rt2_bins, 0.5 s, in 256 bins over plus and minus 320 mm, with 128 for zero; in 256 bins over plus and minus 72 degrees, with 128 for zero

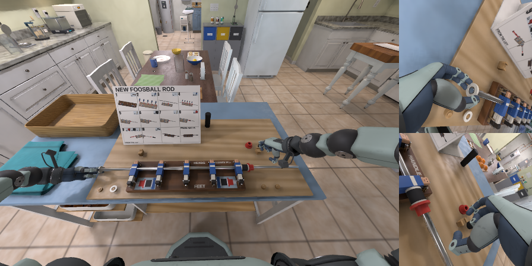R 441 -290 934, -1 -1 -100, 94 35 -1, 24, tips 14 14 91, 14 65 92, 5 36 62, -8 34 55. L 415 427 879, 5 -100 0, -44 -3 90, 22, tips 13 -22 104, 20 -57 105, 6 -56 104, -9 -36 47. Base. Camera 132 -1 1413, 68 -2 -73, -2 -100 0

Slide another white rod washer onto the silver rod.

0 128 128 128 128 128 128 178 128 128 128 128 128 128 128 128 128 128 128 128 128 127 129 128 128 128 234 128 128 128 128 128 128 128 128 128 128 128 128 128 128 128
